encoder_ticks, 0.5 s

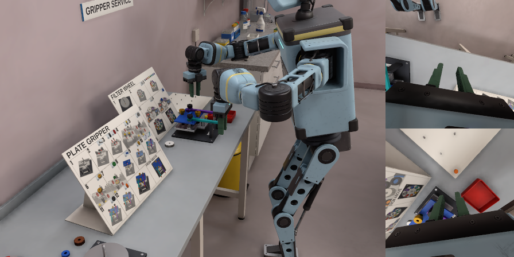R joints 74 34 -63 92 67 -100 100, 501 -200 133, 0 1 -100, -77 -64 -1, 26. L joints 94 63 -89 128 -96 88 51, 352 272 173, 0 0 -100, 25 97 0, 33. Torso joints 498. Base. Camera 336 1596 828, 9 -89 -44, -100 -9 -1
2892,2437,1336,3094,2812,909,3191,26,3120,2770,1040,3506,951,3048,2623,33,498,0,0,2048

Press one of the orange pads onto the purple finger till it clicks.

2816,2491,1332,3059,2772,999,3110,26,3120,2770,1041,3507,951,3049,2624,33,498,0,0,2048
